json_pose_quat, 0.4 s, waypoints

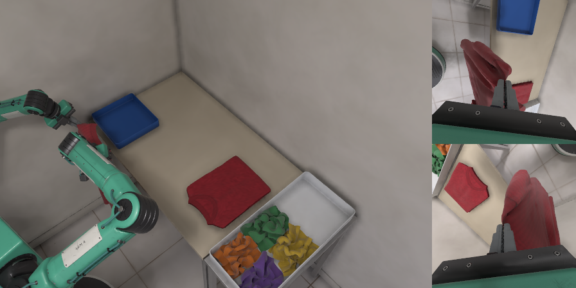R 526 -54 434, 41 -7 -91, -70 62 -36, 2. L 580 206 433, 45 -14 -88, 84 -26 47, 3. Base. Camera 172 -846 1543, 48 38 -79, 62 -79 0
{"right": {"position": [0.526, -0.054, 0.434], "rotation": [0.172, -0.418, 0.884, -0.122], "gripper": 0.002}, "left": {"position": [0.580, 0.206, 0.433], "rotation": [0.193, 0.781, 0.576, 0.145], "gripper": 0.003}, "base": [0.000, 0.000, 0.000]}

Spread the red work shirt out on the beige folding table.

{"right": {"position": [0.526, -0.055, 0.394], "rotation": [0.172, -0.416, 0.885, -0.120]}, "left": {"position": [0.581, 0.207, 0.393], "rotation": [0.194, 0.780, 0.577, 0.144], "gripper": 0.000}}
